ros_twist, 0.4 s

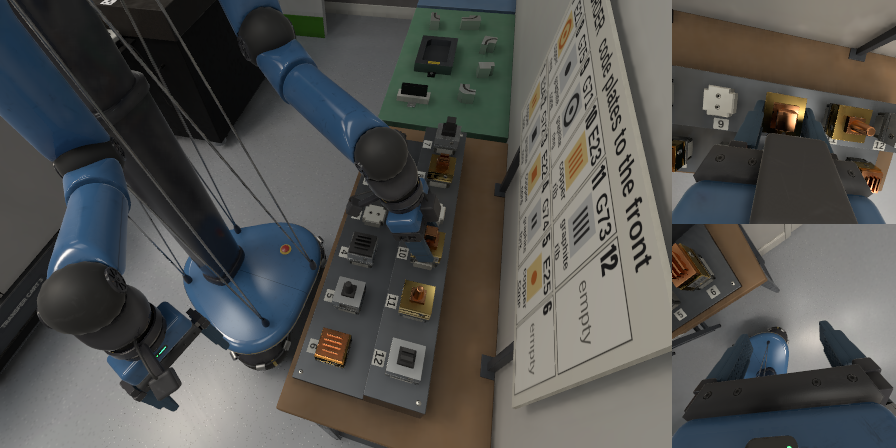R 344 -417 130, 20 -5 -98, -25 -97 0, 94. L 621 -75 111, 42 3 -91, 6 -100 0, 53. Base. Camera 622 -439 685, -25 50 -83, 93 36 -7

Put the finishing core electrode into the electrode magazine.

right_twist: {linear: {x: 0.000, y: 0.000, z: 0.000}, angular: {x: 0.00, y: 0.00, z: 0.00}}
right_gripper: {position: 0.094}
left_twist: {linear: {x: -0.052, y: 0.038, z: 0.067}, angular: {x: 0.00, y: 0.03, z: -0.65}}
left_gripper: {position: 0.043}
cmd_vel: {linear: {x: 0.000, y: 0.000}, angular: {z: 0.000}}
